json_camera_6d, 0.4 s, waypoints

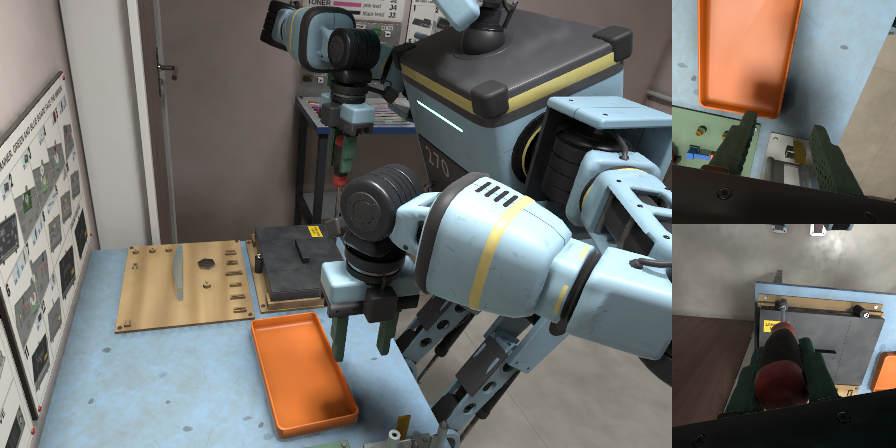R 8 -118 949, -11 88 47, 55 44 -71, 29. L 32 157 634, -9 87 48, 96 -6 28, 50. Base. Camera 1399, 9 -87 -48
{"right": {"position": [0.008, -0.118, 0.949], "rotation": [0.828, -0.178, 0.532, 0.550, 0.445, -0.707], "gripper": 0.029}, "left": {"position": [0.032, 0.157, 0.634], "rotation": [-0.275, -0.488, 0.828, 0.957, -0.060, 0.282], "gripper": 0.050}, "base": [0.000, 0.000, 0.000]}

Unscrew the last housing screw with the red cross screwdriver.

{"right": {"position": [0.009, -0.121, 0.948], "rotation": [0.335, -0.414, 0.846, 0.936, 0.247, -0.250], "gripper": 0.000}, "left": {"position": [0.032, 0.157, 0.634], "rotation": [-0.275, -0.488, 0.828, 0.957, -0.061, 0.282], "gripper": 0.050}, "base": [0.000, 0.000, 0.000]}
